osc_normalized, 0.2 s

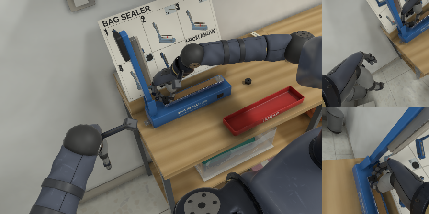R 579 97 90, 0 -1 -100, 71 71 0, 19, tips 16 30 124, 24 64 125, 6 65 125, -10 40 61, -21 40 55. L 395 358 185, 0 0 -100, -100 0 0, 70, tips 15 -4 125, 24 -89 126, 6 -89 125, -10 -40 66, -22 -39 60. Base. Camera -74 310 810, 64 -19 -74, -41 -90 -12

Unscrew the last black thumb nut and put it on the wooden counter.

[0.001, -0.002, -0.003, -0.001, 0.012, -0.067, 0.53, 0.000, -0.023, 0.001, 0.002, 0.024, 0.000, 0.000, 0.025, 0.001, 0.000, 0.000, 0.000, 0.000, 0.000, 0.000, 0.000, 0.000, 0.000, 0.000, 0.000, 0.000, -0.47, 0.000, 0.000, 0.000, 0.000, 0.000, 0.000, 0.000, 0.000, 0.000, 0.000, 0.000, 0.000, 0.000, 0.000, 0.000, 0.000, 0.000, 0.000]
